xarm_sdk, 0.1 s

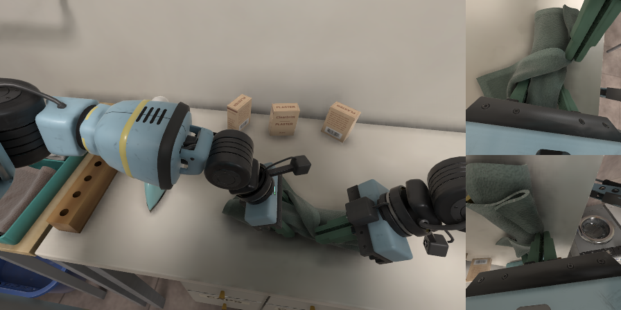R 388 -127 873, 0 56 -83, -100 0 0, 5. L 425 -68 843, 2 -56 -83, -100 0 -2, 49. Base. Head 9 49. Camera 202 12 1278, 65 10 -75, 15 -99 0
right.set_servo_cartesian([387.6, -127.5, 872.8, -179.8, 34.3, -90.0])
right.set_gripper_position(36)
left.set_servo_cartesian([425.4, -67.6, 842.7, -178.4, -34.3, -90.7])
left.set_gripper_position(378)
base.move(0.0, 0.0, 0.0)
head.move(8.7, 48.6)

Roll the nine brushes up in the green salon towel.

right.set_servo_cartesian([388.7, -127.3, 867.8, -179.9, 34.2, -90.1])
right.set_gripper_position(50)
left.set_servo_cartesian([425.8, -67.7, 842.4, -178.5, -34.3, -90.7])
left.set_gripper_position(376)
base.move(0.0, 0.1, 0.0)
head.move(8.9, 48.6)
